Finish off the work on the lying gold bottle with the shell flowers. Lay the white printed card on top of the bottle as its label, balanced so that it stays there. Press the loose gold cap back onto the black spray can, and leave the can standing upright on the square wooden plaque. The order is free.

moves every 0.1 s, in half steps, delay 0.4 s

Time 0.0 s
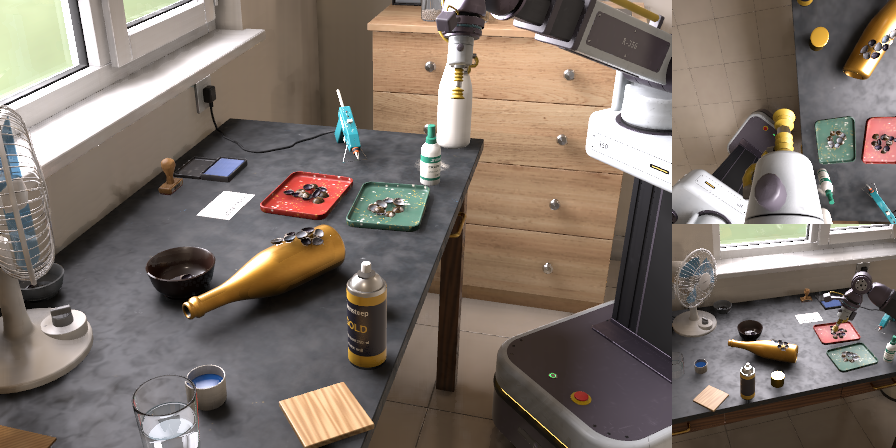C527 R546594555492592461402499519040e570559585

hold
R488502509501500503500
R468506522501500505500
R442512537504500509500
R422520551506500513500
R413526559507500519500
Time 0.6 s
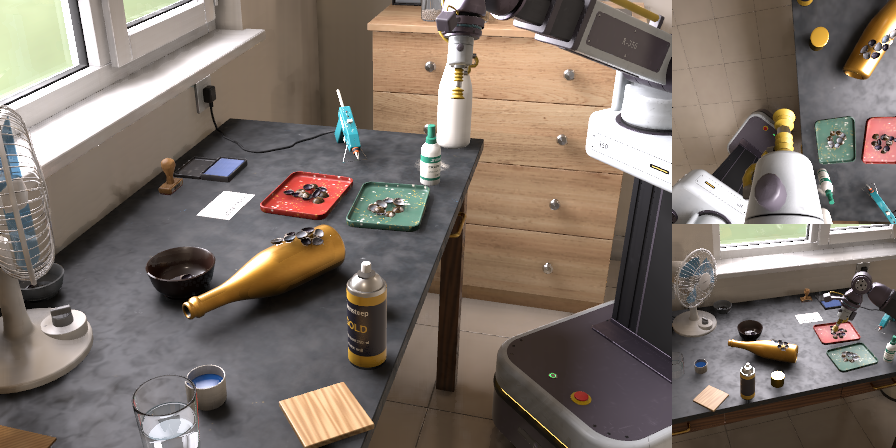C527 R546594555491592461402499519040e570559585

R409530562510500522500
R408532563512500526500
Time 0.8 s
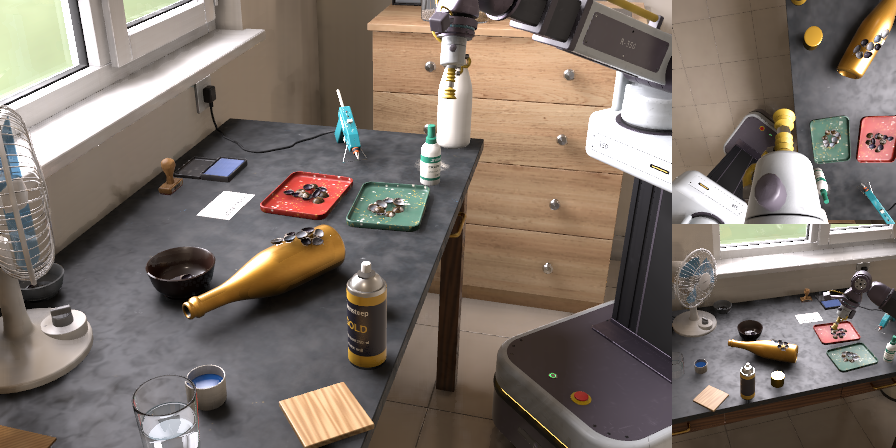C527 R541594558489592462402496519040e568559587

R410534560512502526500
R412536561513502529500
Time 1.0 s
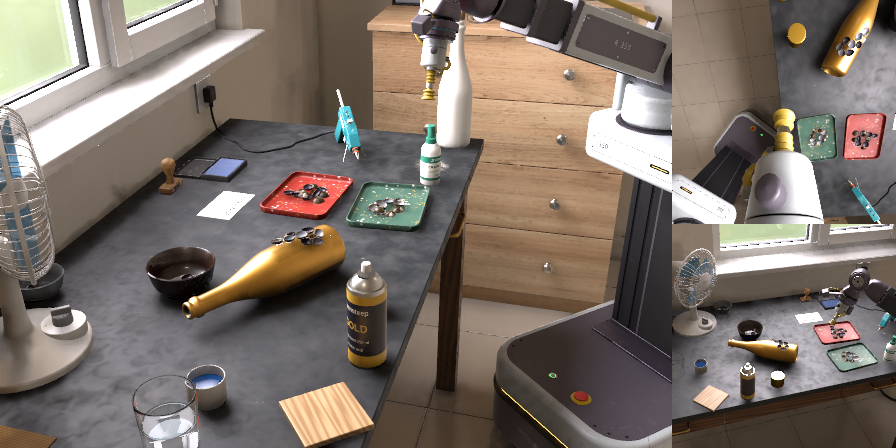C527 R533597564484592464402491519040e563561590

R412540561513500529500
R412542561515500530500
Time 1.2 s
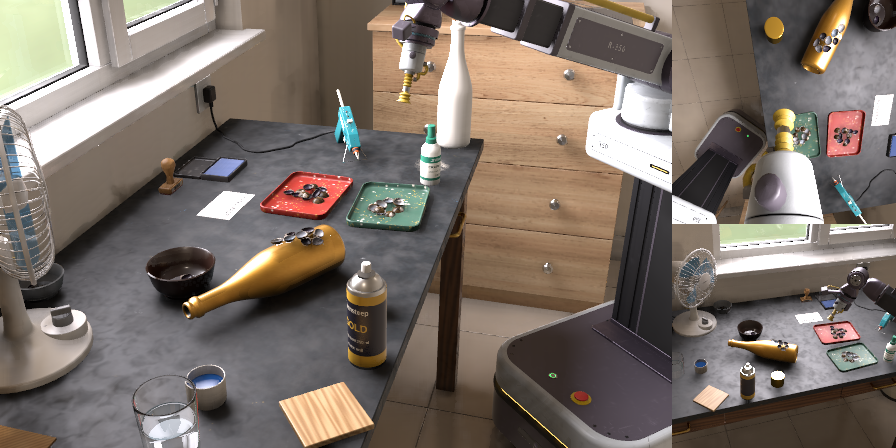C527 R523600570477592467403482518040e557563595

R410546560515502530500
R414546558515502530500
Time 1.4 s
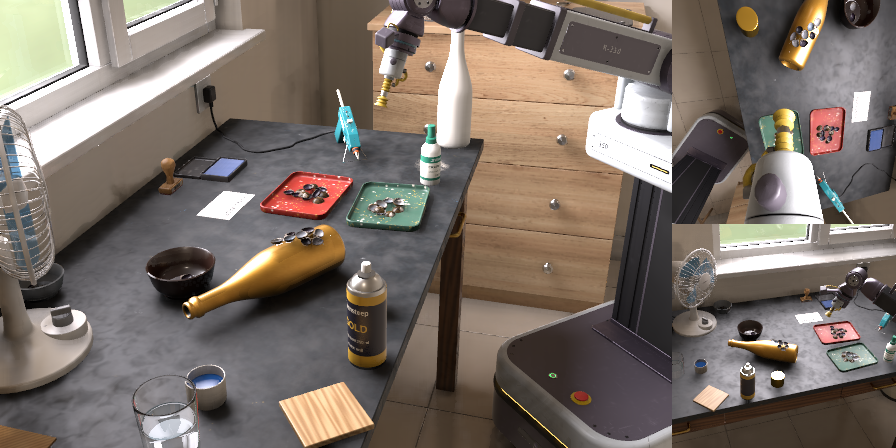C527 R511605578465590473406469517040e550569600

R414548558515502530500
R416550557513502529500
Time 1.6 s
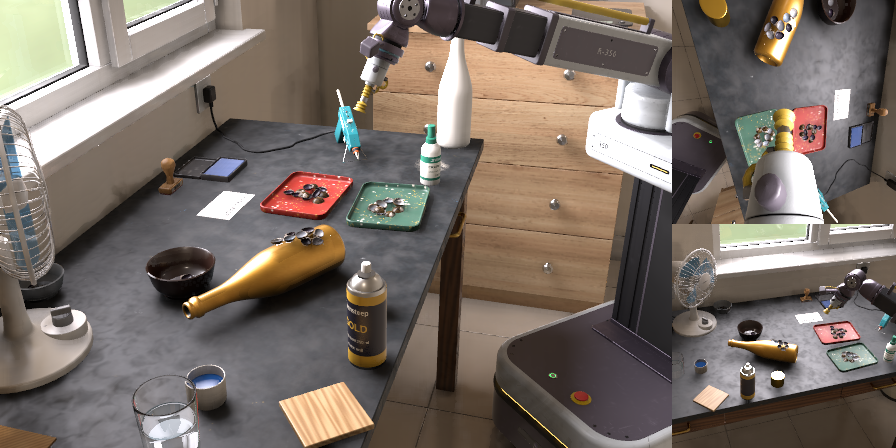C527 R504608583459588476409461516040e548571602

R416552557512502526500
R416554557513500524500
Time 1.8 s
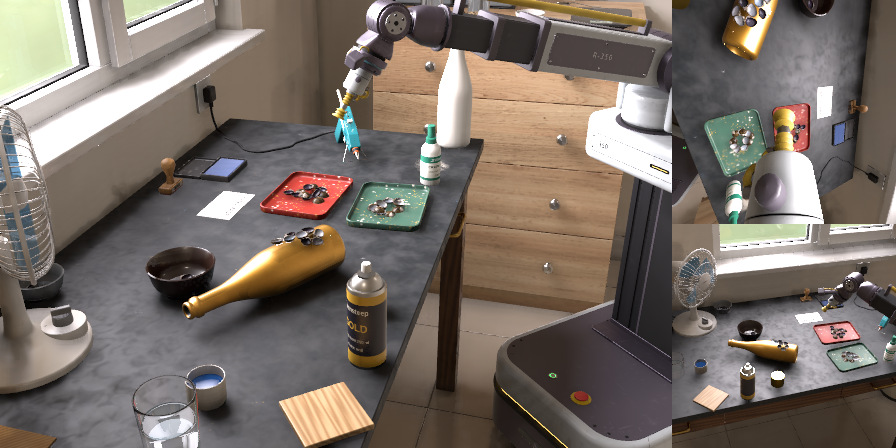C527 R495613590449584481414451514040e544576605

R416556557512500523500
R420558555511502521500
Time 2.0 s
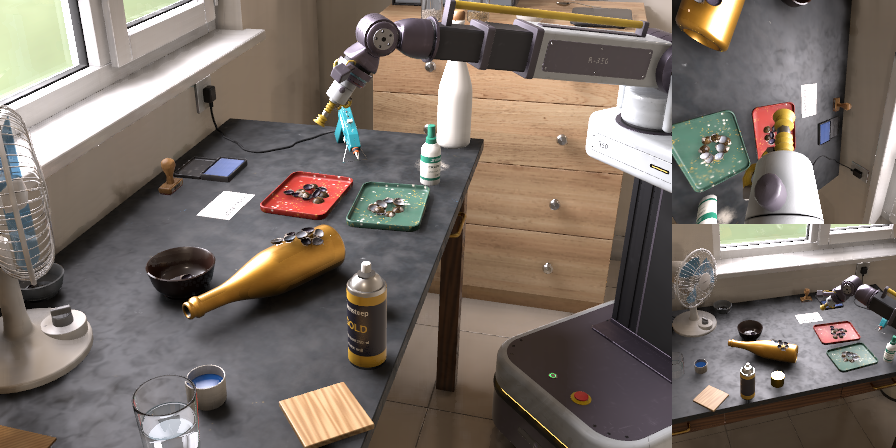C527 R486618596440579485420442511040e540583608

R420560555510502518500
R420562555506502513500
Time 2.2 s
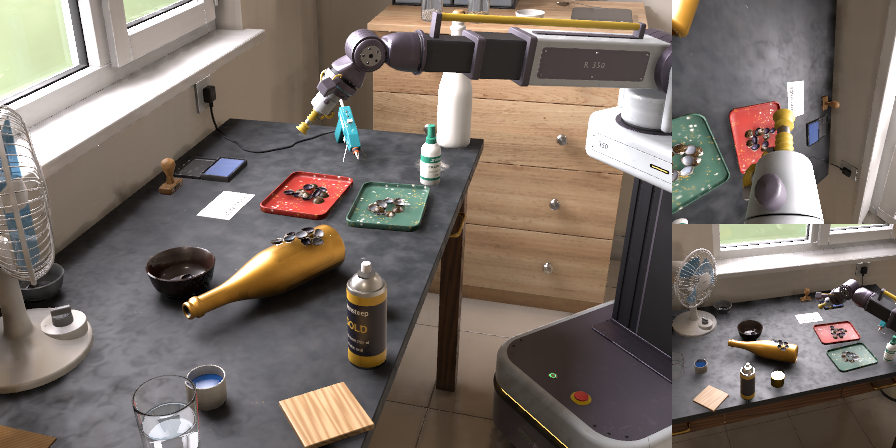C527 R477624602433574489425434509040e535589612

R420564555
R422566551
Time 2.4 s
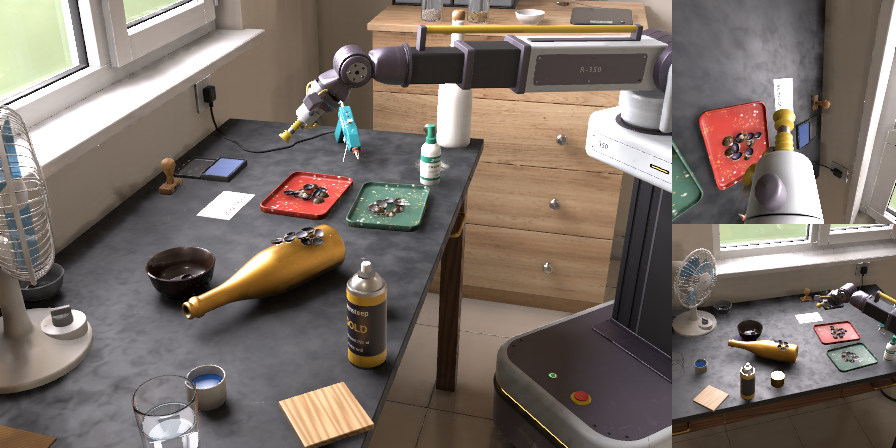C527 R466631609426567492432427506040e526600617

R426566549
R438558544
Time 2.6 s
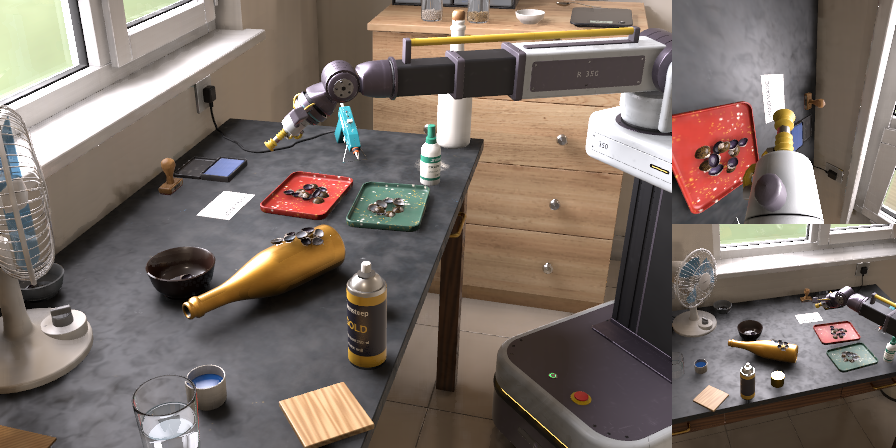C527 R460636613424564494435424504040e523604619

R451546534
R471528520
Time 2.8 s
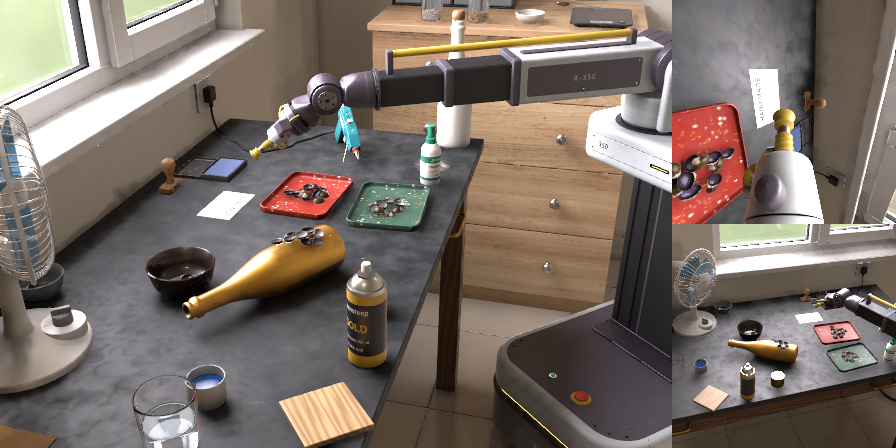C527 R451643619423563495437423504040e516610624

R489512507
hold
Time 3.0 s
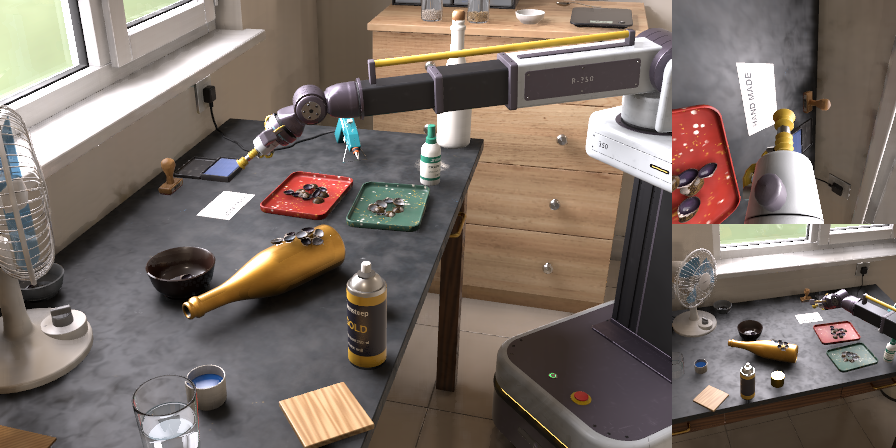C527 R442652625423563495437423504040e505619630

hold
hold
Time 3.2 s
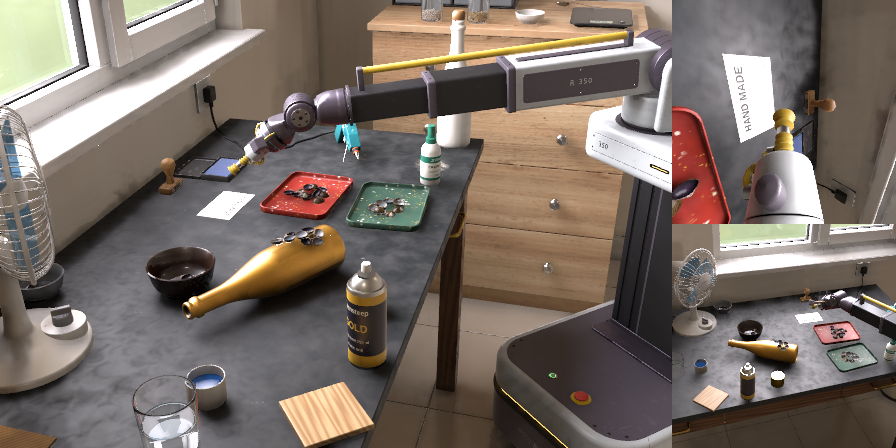C527 R439654628423563495437423504040e502621631

R497506498502500492500
R493512496503500483500
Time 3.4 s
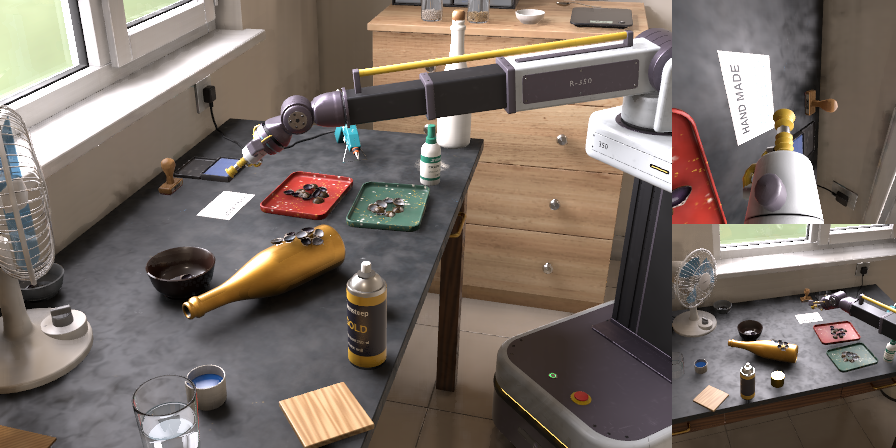C527 R439655628423563495437423504040e501622632

R491516495502500473500
R493518496501500468500
R493518496501500463500
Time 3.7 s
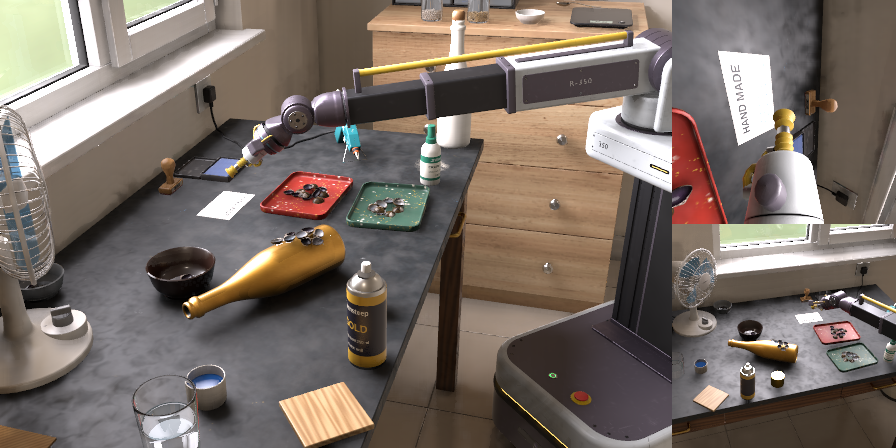C527 R439655628423563495437423504040e501622632

R495518497502500462500
R495518497502500462500
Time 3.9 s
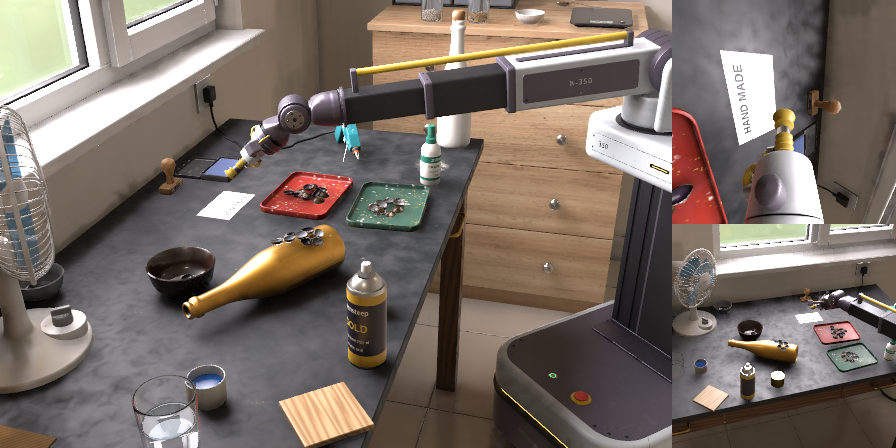C527 R438656628426568496432426503040e498622631

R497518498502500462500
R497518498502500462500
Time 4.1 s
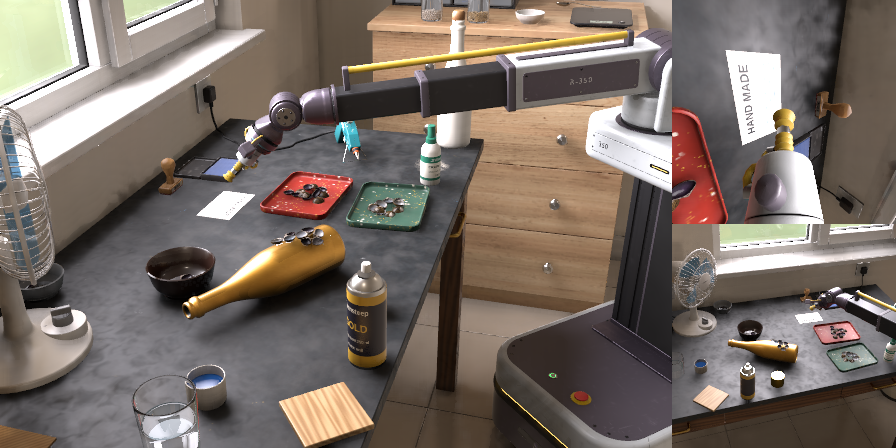C527 R437659627437578496422437503040e491619631

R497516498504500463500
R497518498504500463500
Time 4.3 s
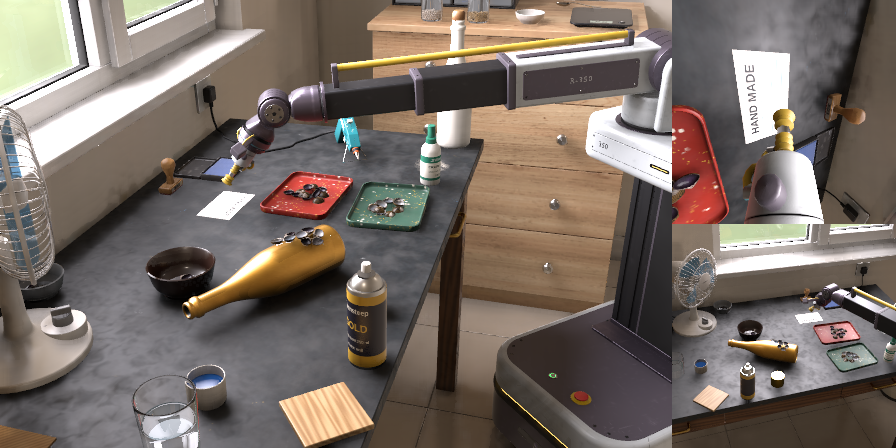C527 R437661627449586497414449502040e485618630

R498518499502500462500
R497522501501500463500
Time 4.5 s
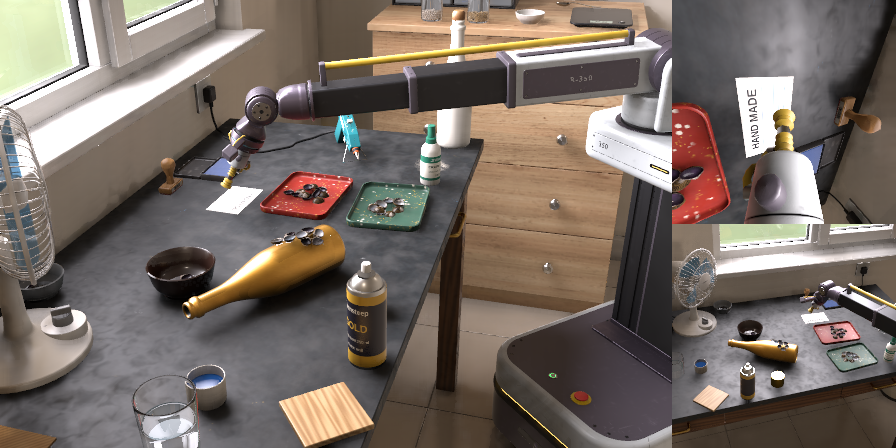C527 R436662627458591497409458502040e482617630

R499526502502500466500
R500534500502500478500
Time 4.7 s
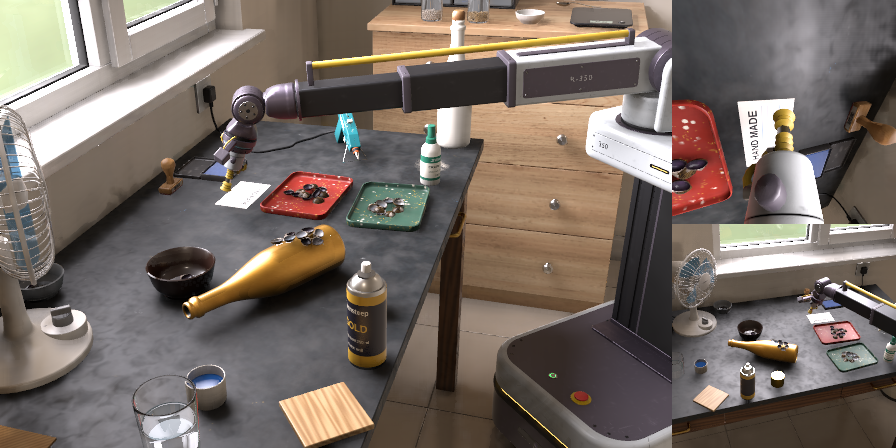C527 R436664626471596498404471502040e475617629

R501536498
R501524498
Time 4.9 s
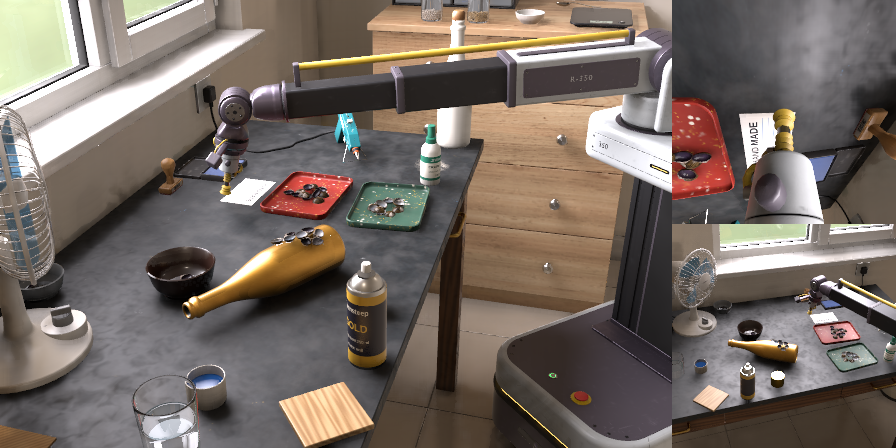C527 R436667626487599499401487502040e465618628

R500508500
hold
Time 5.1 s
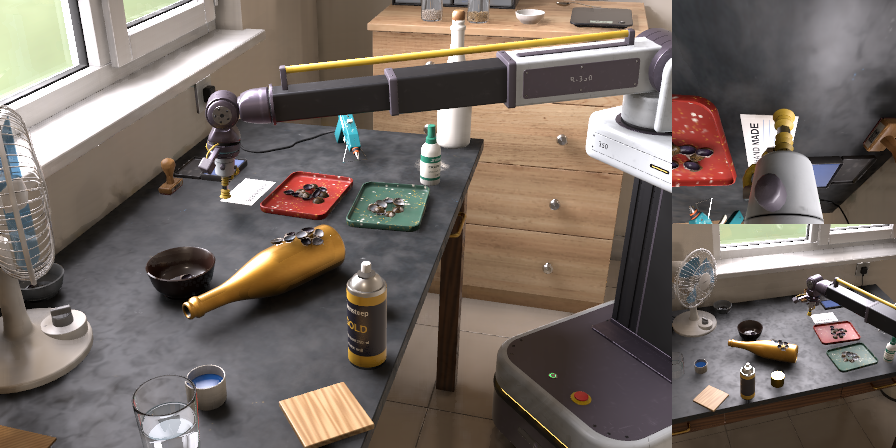C527 R436669626496600500400497501040e462619628

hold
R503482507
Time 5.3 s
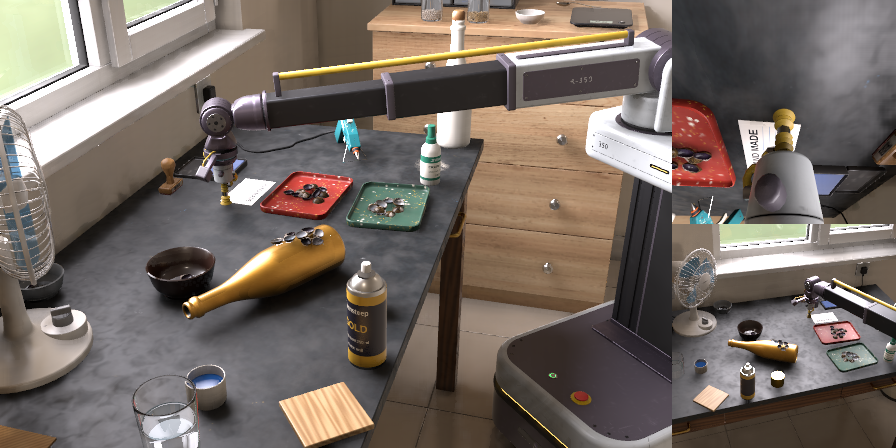C527 R436673626500600500400500501040e460622628

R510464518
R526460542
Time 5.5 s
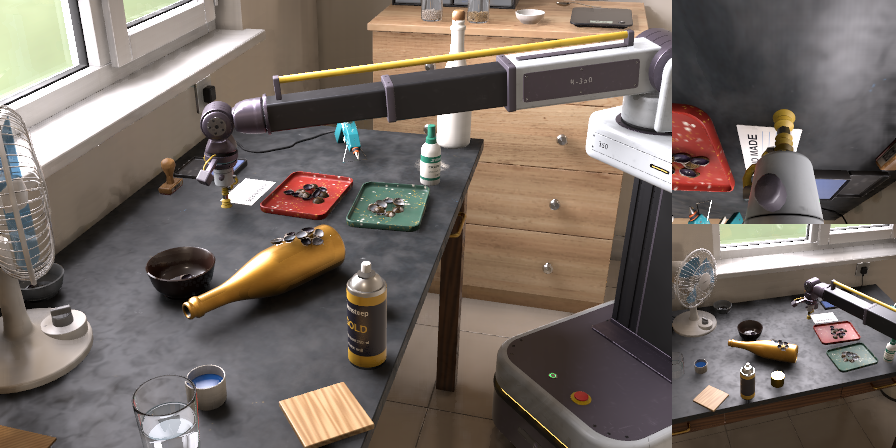C527 R436674626500600500400500501040e460623628

R538474561
R542500570
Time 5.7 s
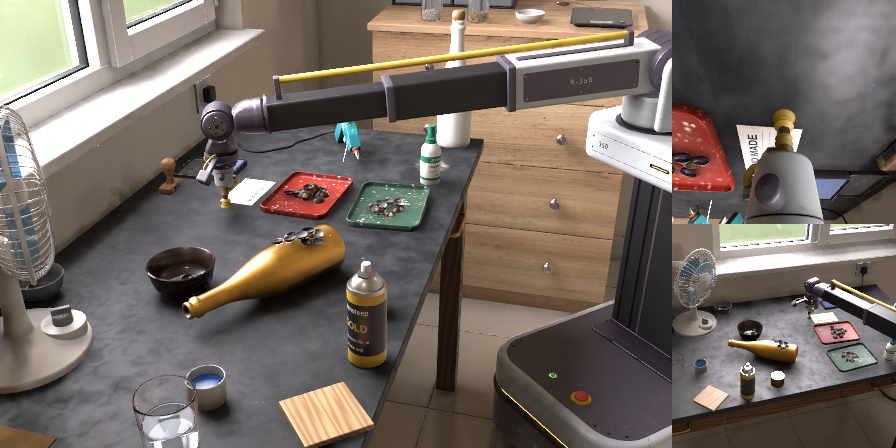C527 R436673627500600500400500501040e461622628

R538522565
R525534541
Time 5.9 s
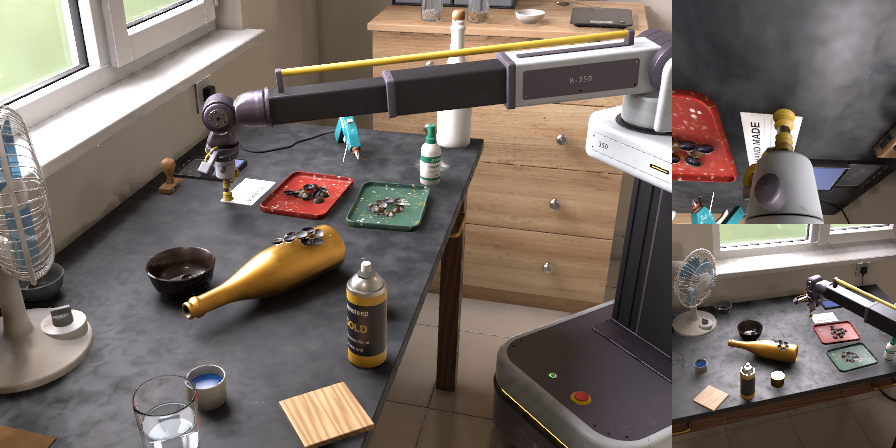C527 R438668630500600500400500502040e463618632

R510534515
R501522503
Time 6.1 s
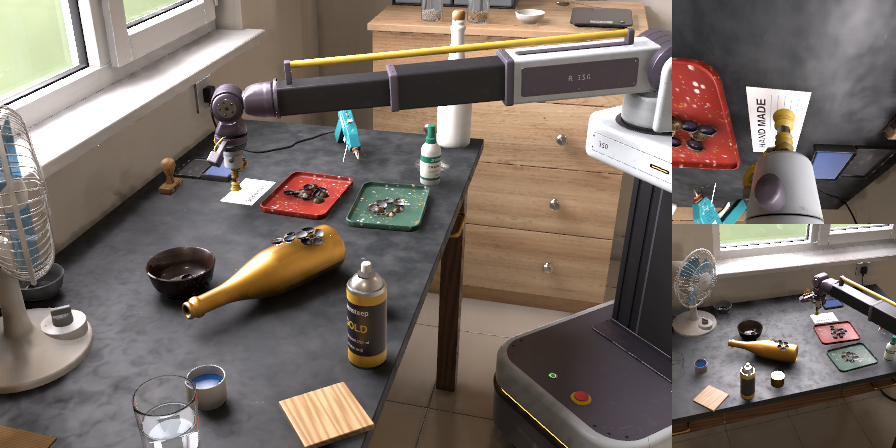C527 R442667636500600500400500502040e465617635

hold
R500502500
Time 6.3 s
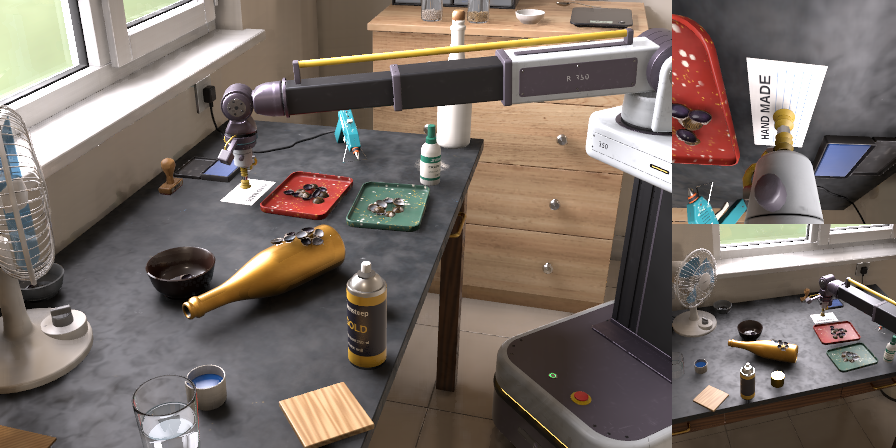C527 R445670642500600500400500502040e470619641

hold
hold
